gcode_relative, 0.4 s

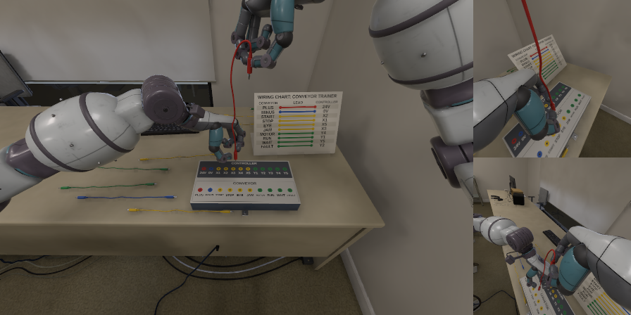R 609 -28 505, -19 29 -94, 76 65 5, 0, tips 24 44 133, 27 69 135, 8 55 79. L 613 8 249, -25 -32 -91, -82 58 2, 12, tips 24 -35 133, 26 -81 135, 9 -54 93. Base. Head 0 45. Camera 226 0 626, 71 0 -71, 0 -100 0

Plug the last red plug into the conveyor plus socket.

T1 M100 (thumb) 1.2 0.2 0.1
T1 M100 (middle) 0.0 1.0 0.1
T2 G91 G1 X-1.9 Y-3.8 Z0.1 A-0.4 B0.4 C-0.1 S11.7
